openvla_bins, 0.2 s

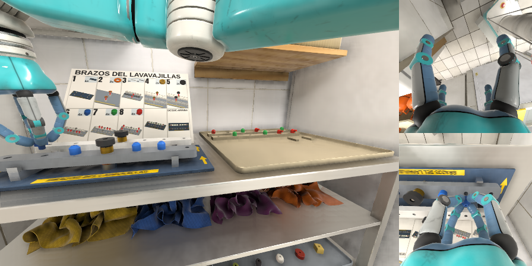R -287 8 239, 0 95 31, -84 -17 52, 11, tips 0 -11 123, 13 0 122, 0 14 123, -12 0 123. L -404 30 -101, 0 98 20, 83 -11 55, 126, tips 0 73 123, 73 0 123, 0 -73 123, -73 0 123. Base. Head -34 12. Camera 135, 0 -98 -20

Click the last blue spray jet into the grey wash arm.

128 134 130 125 128 128 0 128 128 128 128 128 128 128 128 128 128 128 128 128 128 128 128 128 128 255 128 128 128 128 128 128 128 128 128 128 128 128 128 128 128 128 128
